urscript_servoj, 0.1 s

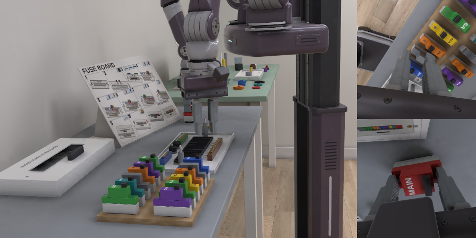R joints 24 46 44 109 0 -19 1, 263 -276 58, 0 0 -100, -41 -91 0, 62. L joints 56 37 31 90 1 22 -138, 283 510 169, 0 0 -100, 99 14 0, 23. Torso joints 850. Base. Camera 378 1518 427, -3 -97 -22, -100 5 -6
servoj([0.4120, 0.8073, 0.7597, 1.8989, -0.0061, -0.3270, 0.0161]) # right
rq_move(87) # right
servoj([0.9690, 0.6390, 0.5357, 1.5772, 0.0148, 0.3890, -2.4130]) # left
rq_move(192) # left
set_torso([0.850])
set_base([0.000, 0.000, 0.0000])

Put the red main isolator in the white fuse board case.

servoj([0.4113, 0.8095, 0.7589, 1.8965, -0.0031, -0.3251, 0.0140]) # right
rq_move(196) # right
